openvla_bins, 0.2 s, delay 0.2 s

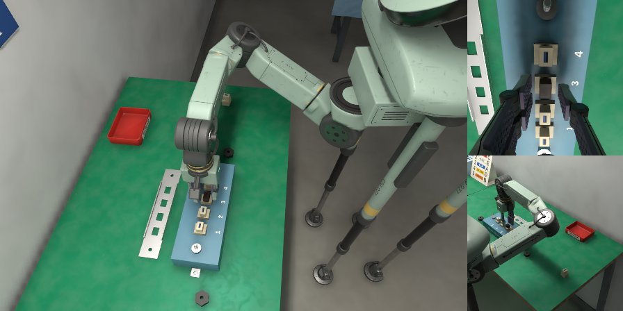R -74 100 865, 2 58 82, 99 9 -9, 34. Base. Camera 857, -2 -58 -81

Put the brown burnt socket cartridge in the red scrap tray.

128 128 128 128 128 128 0 128 128 128
